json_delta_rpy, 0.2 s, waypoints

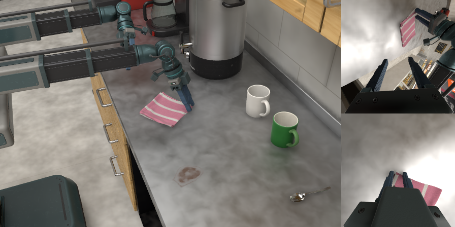R 776 -290 17, 29 -24 -93, -62 -78 0, 26. L 622 -48 104, -14 -82 -56, 29 -58 76, 59. Camera 351 -1346 890, 24 74 -62, 94 -34 -4

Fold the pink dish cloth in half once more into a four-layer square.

{"right": {"position": {"x": 1.2, "y": 1.5, "z": -0.6}, "rotation": {"roll": 0.2, "pitch": -0.1, "yaw": 0.0}, "grip": 0.36}, "left": {"position": {"x": 0.3, "y": 0.0, "z": -0.2}, "rotation": {"roll": 0.1, "pitch": 0.0, "yaw": 0.0}}}
